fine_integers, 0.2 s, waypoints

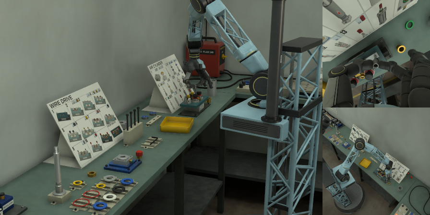R 614 -278 114, -3 -5 -100, -37 -93 6, 9, tips 0 -19 157, 30 95 176, 0 14 159, -30 94 177. Base. Camera -812 2098 809, 55 -78 -28, -82 -57 -1
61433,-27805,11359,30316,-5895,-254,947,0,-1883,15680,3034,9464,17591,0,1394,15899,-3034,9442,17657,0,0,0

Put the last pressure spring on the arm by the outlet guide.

61463,-27808,11125,30315,-5893,-252,0,0,-1167,15414,3034,9449,17574,0,213,15262,-3034,9443,17654,0,-12,1
